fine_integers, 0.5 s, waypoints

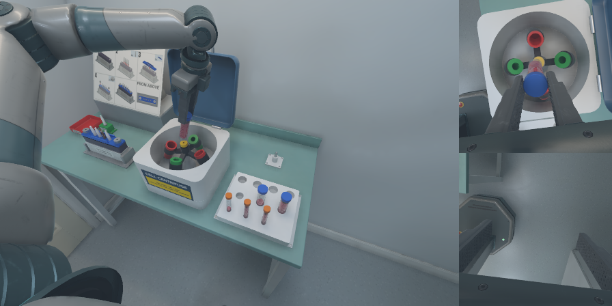R 417 -436 480, 0 0 -100, 0 -100 0, 128. L 576 343 319, 1 30 -95, 100 -2 0, 34. Base. Head 21 45. Camera 130 28 687, 66 25 -71, 35 -94 0
41698,-43590,48029,-31398,-2,29,12800,57574,34309,31897,-20818,-20317,-3204,3385,0,0,0,3610,7890

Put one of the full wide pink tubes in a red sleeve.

41711,-43617,48021,-31409,-1,18,12800,58338,40692,22755,-19992,-19565,-4598,2794,0,-3,-3,3604,7890
